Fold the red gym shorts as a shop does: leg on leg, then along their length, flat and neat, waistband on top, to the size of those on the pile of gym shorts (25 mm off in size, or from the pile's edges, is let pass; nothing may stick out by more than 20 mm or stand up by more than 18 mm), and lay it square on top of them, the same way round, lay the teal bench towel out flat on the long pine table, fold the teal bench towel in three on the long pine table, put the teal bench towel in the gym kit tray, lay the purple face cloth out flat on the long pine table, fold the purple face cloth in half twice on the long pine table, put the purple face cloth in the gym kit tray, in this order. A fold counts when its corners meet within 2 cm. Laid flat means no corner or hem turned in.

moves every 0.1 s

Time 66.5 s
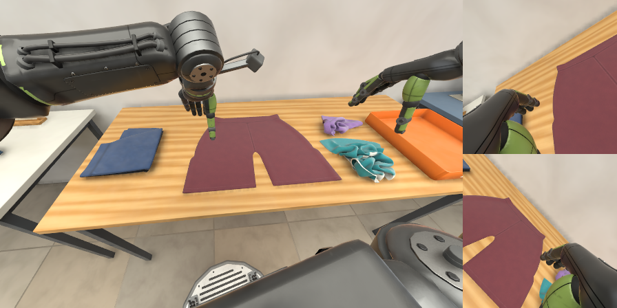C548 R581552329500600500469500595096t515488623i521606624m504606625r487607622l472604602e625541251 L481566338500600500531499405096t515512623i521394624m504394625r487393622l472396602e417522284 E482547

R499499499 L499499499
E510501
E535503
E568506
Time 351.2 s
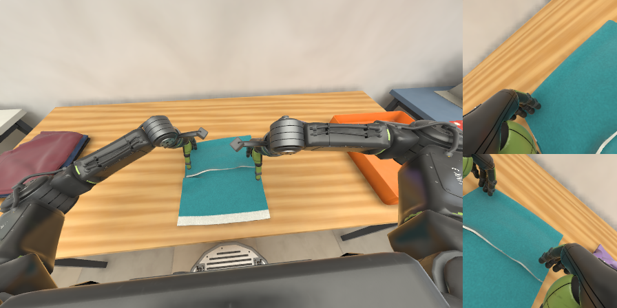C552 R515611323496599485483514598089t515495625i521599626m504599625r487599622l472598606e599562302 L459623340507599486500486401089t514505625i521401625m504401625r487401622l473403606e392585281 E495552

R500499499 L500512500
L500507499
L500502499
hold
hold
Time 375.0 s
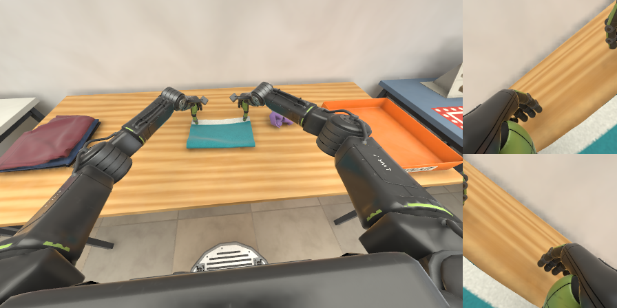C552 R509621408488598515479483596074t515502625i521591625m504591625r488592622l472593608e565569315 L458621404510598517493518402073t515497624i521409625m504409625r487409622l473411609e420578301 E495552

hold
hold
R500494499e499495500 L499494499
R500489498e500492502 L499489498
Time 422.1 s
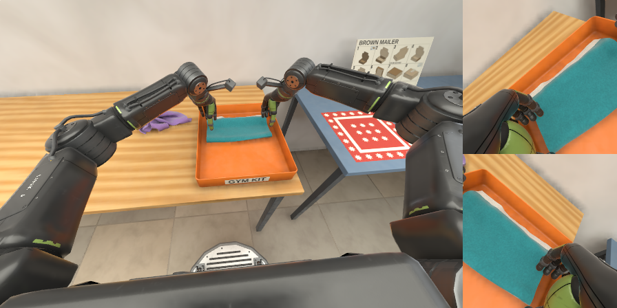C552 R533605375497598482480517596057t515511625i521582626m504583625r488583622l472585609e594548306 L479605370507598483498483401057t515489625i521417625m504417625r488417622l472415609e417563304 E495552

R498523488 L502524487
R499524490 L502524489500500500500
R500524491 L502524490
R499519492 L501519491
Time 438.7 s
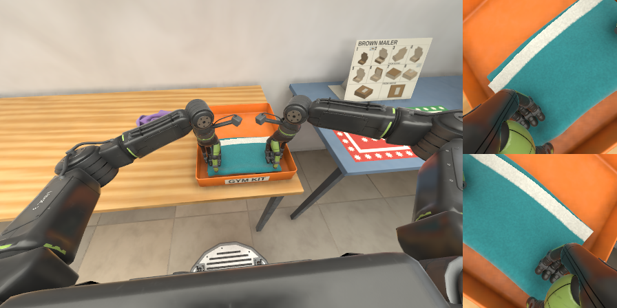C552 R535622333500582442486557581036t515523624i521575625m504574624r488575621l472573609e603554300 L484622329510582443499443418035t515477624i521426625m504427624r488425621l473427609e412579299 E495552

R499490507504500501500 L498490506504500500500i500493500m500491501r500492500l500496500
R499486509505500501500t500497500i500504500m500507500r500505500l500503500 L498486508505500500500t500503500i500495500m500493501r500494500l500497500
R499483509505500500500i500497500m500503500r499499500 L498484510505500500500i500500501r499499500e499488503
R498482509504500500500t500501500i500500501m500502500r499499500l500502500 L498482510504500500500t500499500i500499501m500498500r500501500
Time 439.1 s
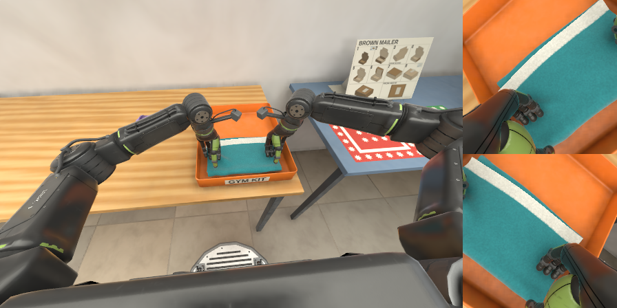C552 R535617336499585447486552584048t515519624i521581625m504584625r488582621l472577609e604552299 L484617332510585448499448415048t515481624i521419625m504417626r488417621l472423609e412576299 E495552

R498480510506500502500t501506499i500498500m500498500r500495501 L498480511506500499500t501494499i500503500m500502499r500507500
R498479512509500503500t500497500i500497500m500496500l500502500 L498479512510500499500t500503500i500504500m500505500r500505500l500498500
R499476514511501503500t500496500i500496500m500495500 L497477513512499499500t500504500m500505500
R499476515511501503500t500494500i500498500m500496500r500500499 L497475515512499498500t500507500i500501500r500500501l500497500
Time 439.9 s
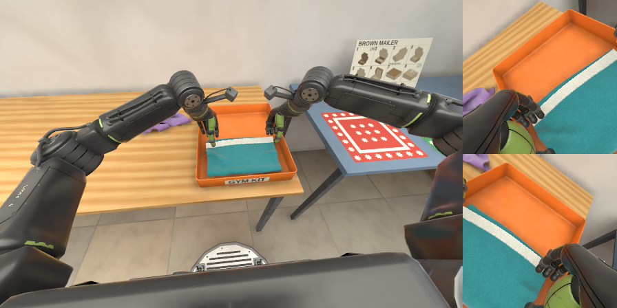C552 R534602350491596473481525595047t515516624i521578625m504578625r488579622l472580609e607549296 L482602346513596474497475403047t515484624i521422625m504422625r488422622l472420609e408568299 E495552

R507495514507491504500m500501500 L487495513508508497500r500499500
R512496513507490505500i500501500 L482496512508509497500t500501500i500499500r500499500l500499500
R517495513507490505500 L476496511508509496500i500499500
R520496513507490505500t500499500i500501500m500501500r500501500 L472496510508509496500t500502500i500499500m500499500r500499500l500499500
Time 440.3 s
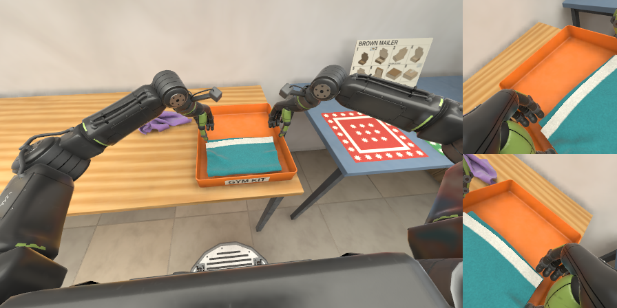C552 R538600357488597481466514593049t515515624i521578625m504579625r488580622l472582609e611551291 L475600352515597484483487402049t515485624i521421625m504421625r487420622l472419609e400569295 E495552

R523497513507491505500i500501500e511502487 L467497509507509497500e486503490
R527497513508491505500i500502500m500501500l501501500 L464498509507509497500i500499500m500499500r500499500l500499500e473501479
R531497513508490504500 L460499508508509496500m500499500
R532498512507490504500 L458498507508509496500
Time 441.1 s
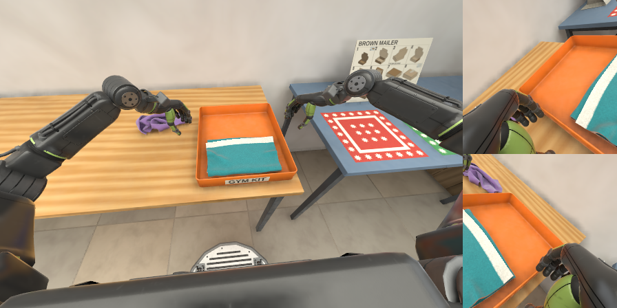C552 R556599366481598492447496585051t514514624i521580625m504580625r488580622l473583609e617554283 L453599359521598496464504407052t515486624i521420625m504420625r487419622l472418609e385571282 E495552

hold
R491499490498503499500t501501500i500498500m500499500r500499500l500499500 L510499491498497501500t500499500i500501500m500501500r500501500l500501500
R483499481496505497500t501504500r500497500l500497500 L521499484496495502500t501495500i500502500r500503500l500503500
R479500476496506496500t500502500i500497500m500497500 L528500480495493503500t500497500i500503500m500503500
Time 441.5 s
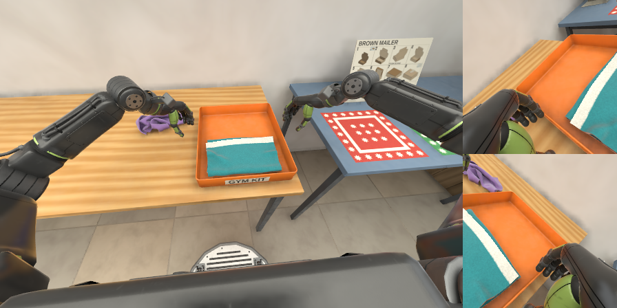C552 R553599362482598490450500587050t515515624i521579625m504580625r488579622l473582609e618553283 L458599355519598494467501406050t515485624i521421625m504420625r487420622l472419609e386571283 E495552

R477501475495507495500t500506500i500497500m500499500r500496500l500496500 L530500479494492503500t501494500i500503500m500502500r500504500l500504500
R476502474494508495500t500502500i500496500m500496500 L530502478493492504500t500498500i500503500m500504500r500503500
R476502475494509495500t500505500i500498500m500499500r500496500l500496500 L530503478493491504500t500495500i500503500m500501500r500505500l500504500
R477503475493510495500i500496500m500496500l500497500 L529503479493490504500t500498500i500504500m500505500
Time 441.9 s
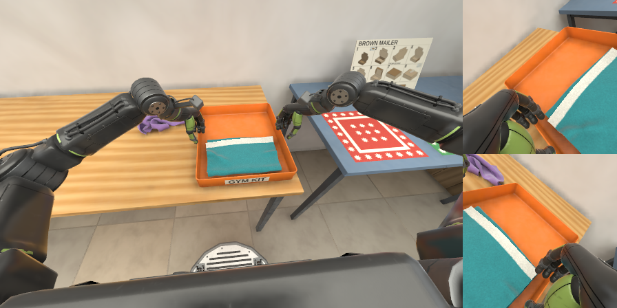C552 R543600351488598484461510592042t515519624i521575625m504576625r488575622l473577609e616551285 L470601346515598487480490403042t515481624i521424625m504424625r487425622l472423609e393571290 E495552

R479504476493510494500i500496500m500496500r500495500l500495500 L527504480492490504500t500497500i500502500m500501500r500505500l500505500e524494519
R484506479492510494500t500503500i500496500m500496500 L522506482492490505500t501491498i500505499m500503499e523495517
R488508482492510494500t500503500i500496500m500496500r500496500l500496500e490494513 L517507483492490505500t500497500i500504500m500505500r500503500l500503500
R492511484494507495500t500501500i500500501m500500501l500498500 L512511485494493503500i500502500m500502500
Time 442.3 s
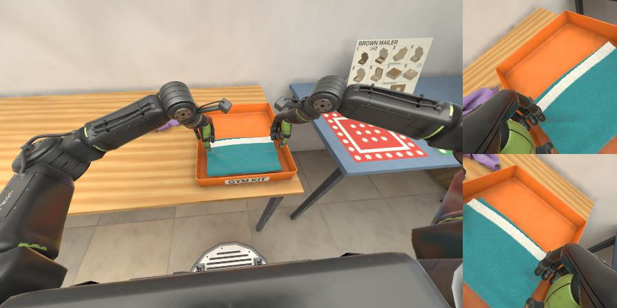C552 R537604342493597475477523595034t515523624i521571625m504572625r488570622l473572609e612550290 L480603338511597477496478403031t516474623i521429625m504427625r487430622l472428609e403569297 E495552

R495514487497504497500t500506499i500497500m500499500 L508515488496496501500t500495500i500504500m500503500
R498523488t500501500i500498500m500497500 L505523489498498501500t499500500i500501500m500501500
R499528490t500505499i500496499m500497499 L503528491t500492498i500505499m500503499
R500528492t500498501i500499500m499500500 L502528493t499503500i500499500m500502500
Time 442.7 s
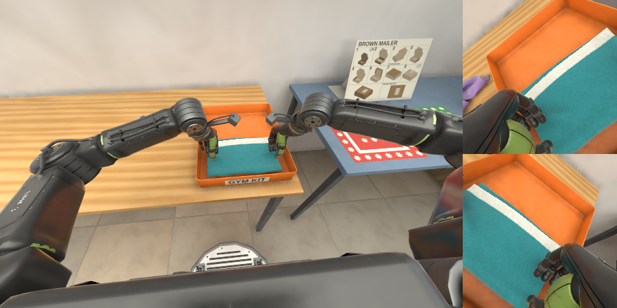C552 R536613337495596473481526595028t515526624i521568625m504569625r488569622l473571609e612553291 L483613334510596474500474403026t515472624i521432625m504430625r487430622l472428609e406575297 E495552

R499523495t500504500i500497500m500499500 L501523495t500503501
R499518498t500498500i500501500m500501500 L500517497
R499513500t500499500i500501500m500499500 L499513500
R500509501500501499500 L499510501
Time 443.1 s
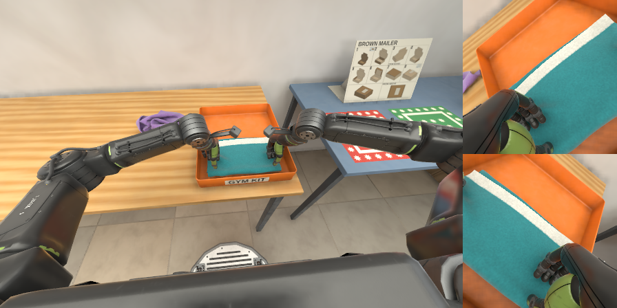C552 R536622336494596473481526595028t515526624i521568625m504570625r488569622l473571609e612557291 L483622333510596474500474403029t515475624i521431625m504431625r487430622l472428609e406579295 E495552

R500506502 L499507502
R499504503 L499504503
R499503503 L499502503
L499501501
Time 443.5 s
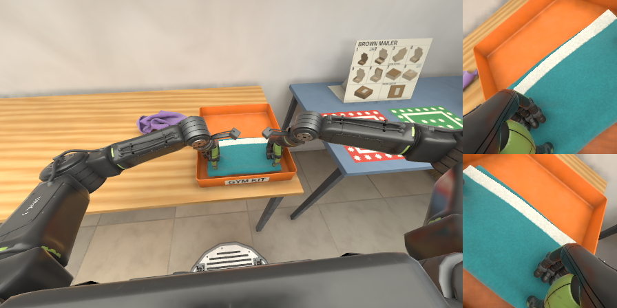C552 R536624338495596473482526595028t515525624i521568625m504568625r488569622l473571609e611558292 L483624334510596474500474403029t515475624i521431625m504432625r488431622l472428609e406580295 E495552

R499500500 Lm500499501
Lm500498501
Rm501502501r499501500 Li500500501
R499499501i500501500 L499500501
R499499507m501503501 L498499507m499497501
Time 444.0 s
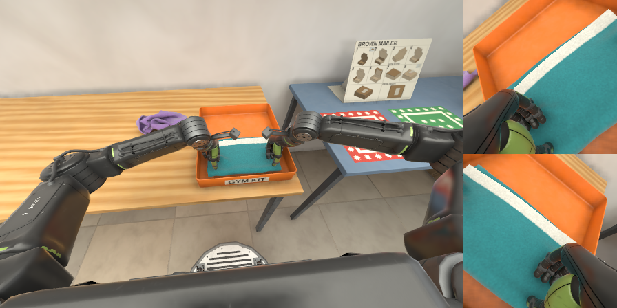C552 R535625338495596473482526595028t515525624i521568625m504568625r487569622l473571609e610558292 L483625335510596474500474403028t515475624i521432626m504432625r488431622l472428609e406580295 E495552

R498499514m500503501e493497508 L498499514i500499500
R498499517i500502501r500501500 L498499517
R498499516 L498500516
R498499515m499504502r500502500 L497499515i500498500
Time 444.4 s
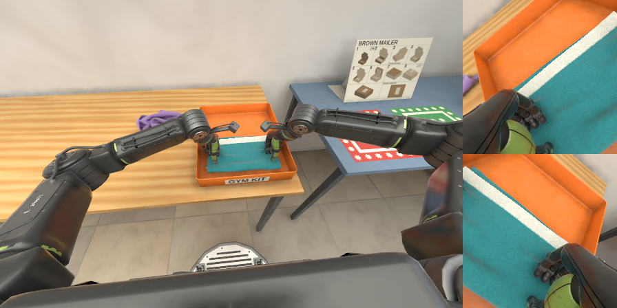C552 R535624345495596473482526595028t515525624i521569626m505568625r487569622l473571609e608556295 L483624341510596474500474403029t515475624i521432625m503432625r488431621l472428609e408579296 E495552

R498500515 L497500515
R498500514r500501500 L497499514i500498500m500497500e503495503
R499499514 L498499513e503495503
R498499513r501500500 L498500512m501497501
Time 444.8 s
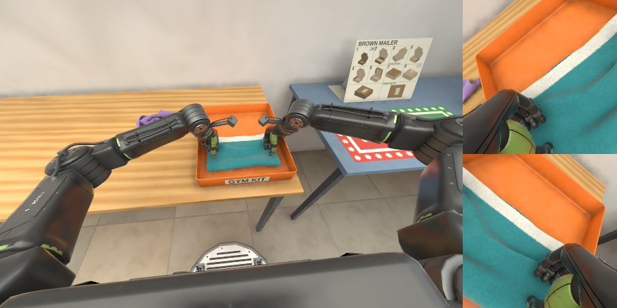C552 R534624351495596472482526595029t515525624i521569626m504568626r487570621l473571609e605557298 L482624348510596474500474403030t515475624i521431625m504431625r488431621l472428609e409578297 E495552

R498499512i501501500 L498500512
R499499511 L498499511
R499500510m500504500 L498499510
R499500509 L498499510
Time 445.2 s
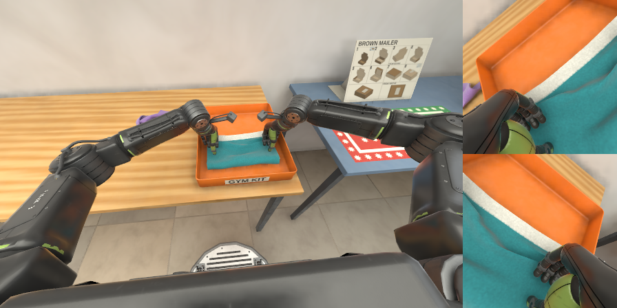C552 R534624356495596472482526595029t515525624i522569626m504568626r488570621l473571609e602557300 L481624353510596474500474403029t515475624i521431625m505431625r488431621l472428609e411577299 E495552

R498499509 L499499509
R498499509i500501500 L499500508
R499499508r499500501 L499499508
R499494507i499500499 L499494507m499497501
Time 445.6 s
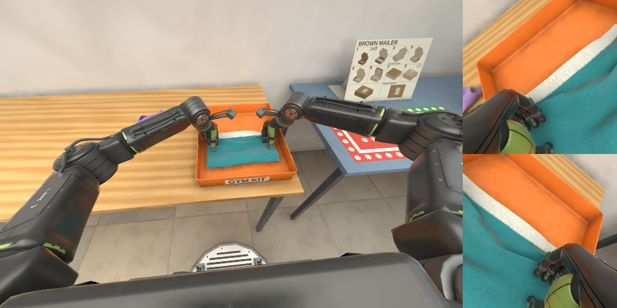C552 R534624360495596472482526595029t515525624i522569626m504569625r488569621l473571609e600557302 L481624357510596475500474403029t515475624i521431625m505431625r488431621l472428609e413577299 E495552

R499488506 L499489506i500499501
R499482505i499500500m500502501 L499483505
R499478504m500499500r500500499 L499478503i500501500m500501499
R499476502m500497500e500488501 L498476502m500502499
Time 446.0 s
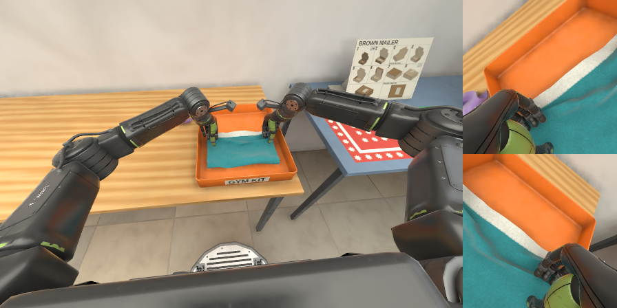C552 R533618362495596472482526595031t515525624i521569625m504572626r487569622l473571609e599555302 L481618359510596475500475403031t515475624i521430626m504429626r488431622l472428609e414573300 E495552

R499477501 L496477501e499487503
R500477501500500500500 L493477501
R499475502 L491476501
R500475500 L490476500
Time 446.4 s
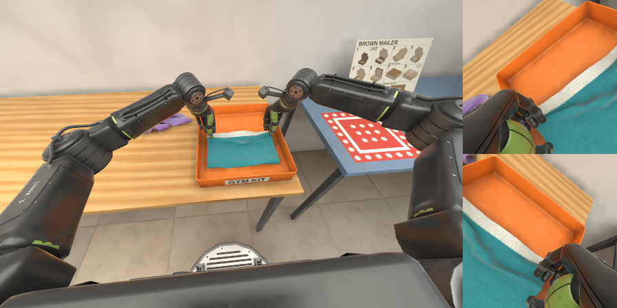C552 R534608364495596473482526595029t515525624i521569625m504569626r487569621l473571609e599550302 L478608360510596475500475403030t515476625i521431626m504431625r488431622l472428609e412568301 E495552

R500475500 L490475499
R500484499 L492484498
L496494498
hold
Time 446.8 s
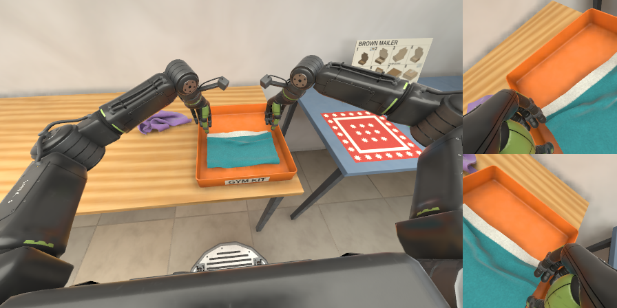C552 R534602364495596473482526595029t515525624i521569625m504569626r487569621l473571609e599548302 L475602360510596475500475403030t515476625i521431626m504431625r488431622l472428609e411565301 E495552

hold
R509499504503496503500t500497500i500502500m500502499r500502500l500502500 L490499502503504498500t500502500i500498500m500498500r500497500l500498500
R520498508506491505500t500494500i500505500m500506499r500506500l500506500 L478499505506509496500t500506500i500494500m500495500r500494500l501495500
R528498511507489506500 L469499507507511495500t500505500
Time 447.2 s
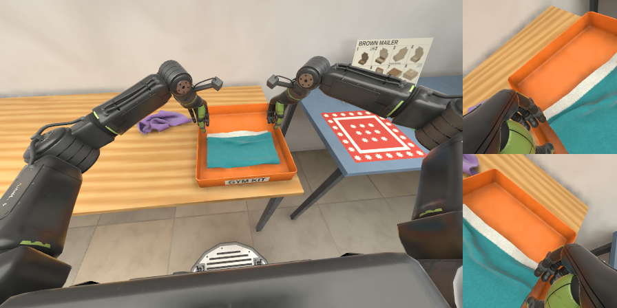C552 R538602366493597476475522594033t515523624i521571625m504571625r487571621l473573609e603549299 L471602361511597478493479403033t515477625i521429626m504429625r487428622l472426609e406566299 E495552

R531499512508487507500t500494500i500505500m500506500r500506500l500505500 L466500508509513494500t500505500i500495500m500496500r500496500l500496500
R532499513508486508500t500495500i500505500m500504500r500504500l500504500 L464500509510514494500t500505500i500496500m500495500r500496500l500496500
R532499514508487507500t500494500i500506500m500505500r500505500l500505500 L464500509509513494500t500505500i500496500r500496500l500495500
R529498513508488506500 L468499508508512495500t500505500i500495500m500495500r500495500l500495500
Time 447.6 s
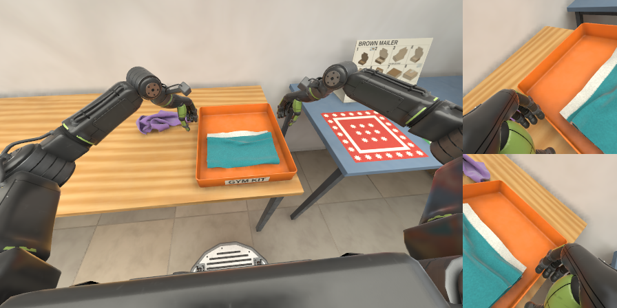C552 R551602373486598485456508589047t515516624i521578625m504578625r487578621l473580609e609554293 L457602366516598488473493404046t515484625i521423626m504423625r487423622l473420609e394570290 E495552

R524499510507490505500l500503500 L474499506507510496500e485502487
R514499505504494503500 L484499503504505498500i500498500
hold
hold
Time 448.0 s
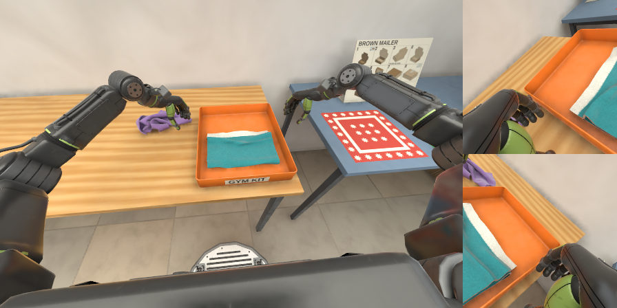C552 R558602376483598489447500585051t515514624i521580625m504580625r487580621l472583609e611556291 L450602368519598493464500407052t515487625i521420626m504420625r487419622l472417609e390571287 E495552

R499499499 L500499499500500500500
hold
R498499497500501500500t500502500r500498500l500497500 L501499498t500498500i500501500r500502500l500502500
R490499491497503499500t500506500i500497500m500499500 L511499493497498501500t501494500i500503500m500502500
R482499484494505497500t500505500i500495500m500496500r500496500l500496500e499491502 L522500486493496502500t500495500i500505500m500505500r500505500l500504500
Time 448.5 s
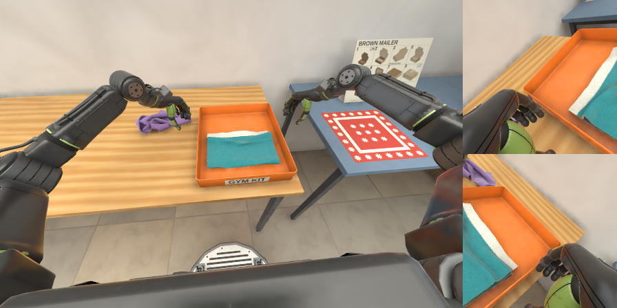C552 R556602374483598488449502586050t515515624i521580625m504580625r487579621l472581609e611556291 L452602367519598491465498406050t515485625i521421626m504420625r487421622l472419609e391570287 E495552

R476499479492506495500r500496500l500496500 L530499483491494503500t500496500i500505500l500504500
R474499477491507494500t500504500i500495500m500496500r500495500l500495500 L532500481490493504500t500497500i500502500m500501500r500506500l500506500
R473500476489508494500i500495500m500496500r500495500l500495500 L533500481490492504500t501490498i500505499m500502499r500505500l500506500
R473501476488508493500t500503500i500495500m500490500r500495500l500495500 L533500481489492504500t500496500i500506500m500505500r500505500
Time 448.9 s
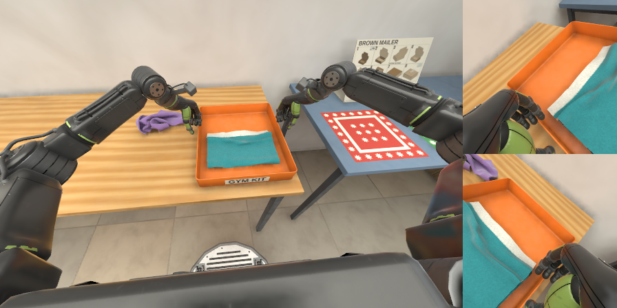C552 R546602365489597476459517589039t515520624i521573625m504575625r487574621l472575609e609551294 L465602359515597479476483405040t515479624i521425625m504424625r487427622l472425609e398569293 E495552

R474501477488509493500t500503500i500495500m500496500r500495500l500495500 L532501481487492505500t500496500i500505500r500505500l500504500
R477502478488509493500t500509500i500495500m500491500r500490500l500495500 L529502482486491505500t499493500i500509500m500509500r500505500l500505500
R482503480487510492500t500510500i500495500m500496500r500495500l500495500 L524503483486490505500t499495500i500505500m500510500r500505500e526491515
R486503483487510492500t500509500i500495500m500496500r500495500l500495500 L518503485487491505500i500505500m500505500r500505500l500505500e524494512
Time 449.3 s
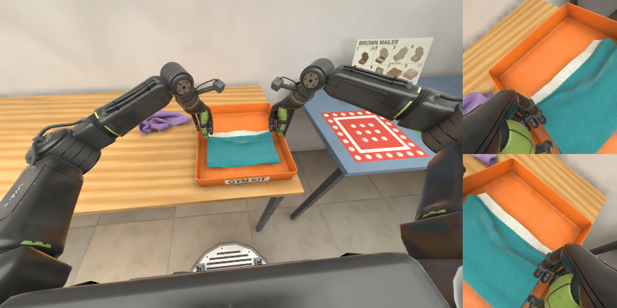C552 R537603355495592460474537589024t515528624i521567625m504566625r487565621l472569609e603548299 L477603351512592462490463408023t515471624i521435625m504433625r487433622l472431609e409566300 E495552

R491507486491507495500t500503500i500495500m500496500r500496500l500495500 L512507487490493504500t500497500i500505500m500505500r500505500l500505500e517500507
R495513487495504497500t500503500i500495500m500496500l500495500 L508513487494496502500m500504500r500505500l500505500e508506502
R498521488t500503499i500497499m500499500 L505521489t500497500
R499527489499500499500t500502500i501498500m500498500 L503527490t500499500m500501500
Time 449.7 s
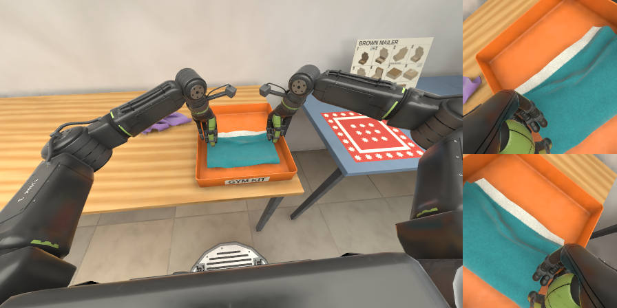C552 R535609349497588452483546587014t515533624i520561625m504562625r487561621l472563609e600550301 L482609346511588454498453412015t515469624i521439625m504439625r487438622l472436609e413568302 E495552

R500528492t500505499i500497499 L501529492500500500500t501493498i500504499m500502499
R500525495t500498500i500501500m500501500 L500525495t500499500i500501500m500501500
R499519497t500505499i500498500m500499500e500504500 L500518497t500494498i500503499m500502499
R499513497t500498501i500501501e500503500 L500513497t499504501i500498500m500499500
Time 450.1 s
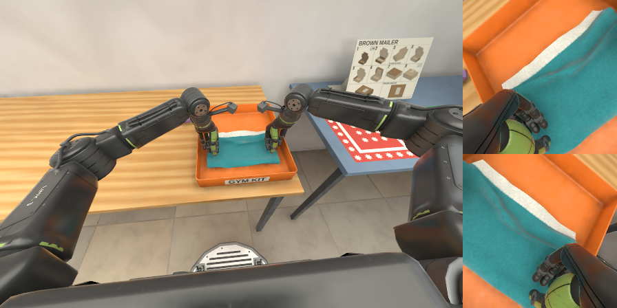C552 R535620347497588452483547587012t515534624i521560625m504562625r487561621l472563609e601554301 L482620344511588453498453412010t515466623i521441625m504440625r487439622l472436609e413574300 E495552

R499508497e499504500 L499510497t500501501e500504499
R500506498 L499507498
R500504500 L500503499i500499501
R500504499t500499500 L500504499
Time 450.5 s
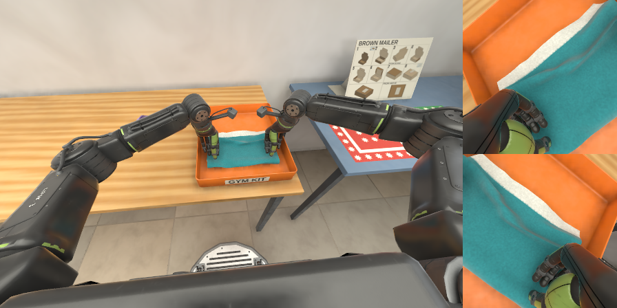C552 R535624347497588452483547587012t515534624i521560626m504560625r487561621l472563609e601555301 L482623343511588453498453412012t515467624i521440625m504440625r487439622l472436609e413575299 E495552

R499501499
Lm500499501
hold
Rm500501501 Li500499500m501499501
L499500498m501499501r500499500
R500499496 L500500496
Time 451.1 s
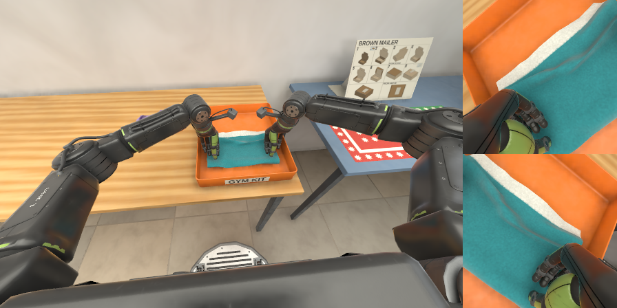C552 R535624347497588452483547587012t515533624i521560626m504560625r487561621l472563609e601555301 L482624343511588454498453412012t515467624i521440625m504440625r488439621l472436609e413576299 E495552

R500499493 L500500493
R500500492i501501500 L500500491m500499501
R500500492m500501500 L500500491
R500500492 L500500491
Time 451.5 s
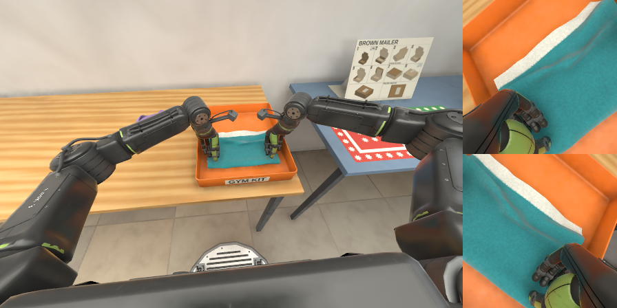C552 R535624344497588452483547587013t515533624i521561626m504561625r487561621l472563609e602555300 L483624341511588454498454411013t515467624i521439626m505439626r488438621l472436609e412576299 E495552

R500500492 L500500491
R500500492i500499499 L500500491m499500500
R500500491 L500500491
R500500491i499499499 L499500491r500501500
